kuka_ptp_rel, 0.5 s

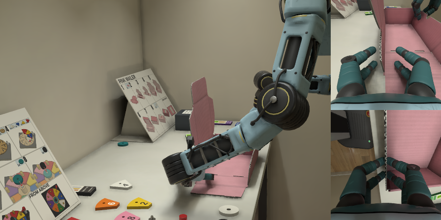R joints -27 1 -30 120 -14 -90 19, 263 -84 856, 10 1 -99, 99 13 10, 0, tips 18 -6 129, 19 6 128, -19 7 129, -19 -6 129. L joints 1 27 -14 63 105 -75 -26, 385 165 838, 13 -93 -34, -99 -13 0, 40, tips 19 28 131, 19 -28 131, -19 -28 131, -19 28 131. Torso joints 841. Base. Camera -57 1260 1263, 44 -88 -20, -90 -44 -4

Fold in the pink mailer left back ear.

R: PTP_REL {A1 -0.02, A2 -0.04, A3 -0.07, A4 -0.64, A5 -0.07, A6 0.60, A7 0.19}
L: PTP_REL {A1 -6.49, A2 1.52, A3 1.52, A4 7.20, A5 0.49, A6 1.56, A7 0.89}
L: GRIP(27.5)
L: SET_thumb({thumb_x 0.0, thumb_y -5.2, thumb_z 0.0})
L: SET_index({index_x 0.0, index_y 4.8, index_z 0.0})
L: SET_middle({middle_x 0.0, middle_y 4.8, middle_z 0.0})
L: SET_ring({ring_x 0.0, ring_y -4.8, ring_z 0.0})
